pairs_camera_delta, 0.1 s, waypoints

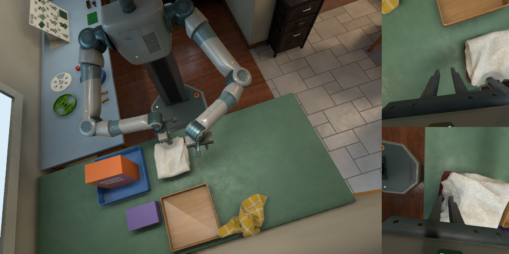R -129 84 1265, 18 46 87, 22 85 -49, 19. L 62 114 1131, 16 37 91, -98 19 9, 36. Base. Camera 1244, -16 -37 -91

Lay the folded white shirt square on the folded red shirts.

R: position x=+0 y=-1 z=-1 rotation rx=-0.3 ry=-0.1 rz=+0.2 | L: position x=+0 y=+0 z=+0 rotation rx=-0.2 ry=+0.1 rz=-0.1 | base forward=+0 left=+0 turn_left=+0.0
